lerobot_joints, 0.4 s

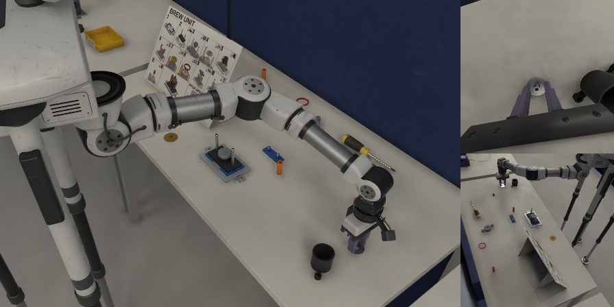R joints -9 89 108 70 84 73 13, 803 -263 16, 0 0 -100, -96 -29 0, 28. Torso joints 674. Base. Camera 244 -856 988, 25 71 -66, 94 -33 0
{"j1.pos": -8.5, "j2.pos": 89.3, "j3.pos": 107.6, "j4.pos": 69.6, "j5.pos": 84.4, "j6.pos": 73.3, "j7.pos": 13.0, "grip.pos": 25, "t1.pos": 674.0, "forward.pos": 0.0, "left.pos": 0.0, "turn_left.pos": 0.0}

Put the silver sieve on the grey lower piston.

{"j1.pos": -8.5, "j2.pos": 89.3, "j3.pos": 107.6, "j4.pos": 69.6, "j5.pos": 84.4, "j6.pos": 73.3, "j7.pos": 13.0, "grip.pos": 0, "t1.pos": 674.0, "forward.pos": 0.1, "left.pos": 0.0, "turn_left.pos": 0.0}
